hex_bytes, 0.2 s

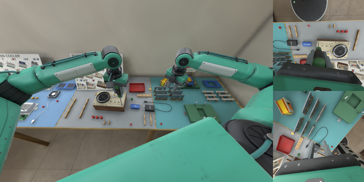R 221 426 396, 0 100 -1, 64 0 -77, 30. L -100 392 338, -1 100 0, -98 -1 22, 29. Base. Head -20 49. Camera 615, 0 75 66, 100 0 0

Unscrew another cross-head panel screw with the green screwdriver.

800800800800800800BA48017FD80681F81028DFFF800800800800800
